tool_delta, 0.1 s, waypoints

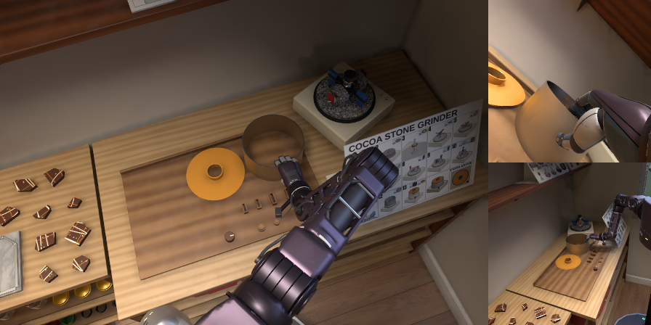R 37 1063 537, -19 82 54, -26 -57 78, 23, tips 13 21 104, 17 57 105, 3 56 105, -10 57 102, -23 60 92. Base. Camera 1156, -6 88 47, 100 7 0

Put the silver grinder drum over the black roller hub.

R500501500500501500494t500503500i500496500m500495500r500495500l500497500 B500500500
